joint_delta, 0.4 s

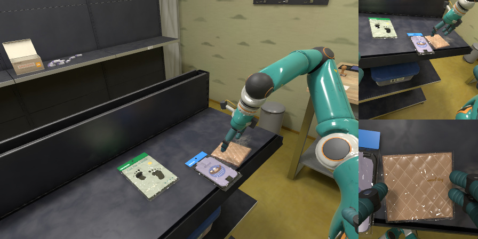R joints 67 128 -23 135 -69 84 -12, 345 -383 1054, 23 -22 -95, -57 -82 5, 72, tips 0 -45 146, 12 44 147, -12 44 147. L joints 83 51 13 136 -77 87 -51, 335 70 1231, 27 -90 -35, -91 -36 20, 126, tips 0 75 145, 12 -74 147, -12 -74 147. Torso joints 413. Camera 476 230 1517, 6 -85 -52, -100 -3 -5

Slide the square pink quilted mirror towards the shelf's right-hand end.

R500503488507492488502501t500500499i500501500m500501500
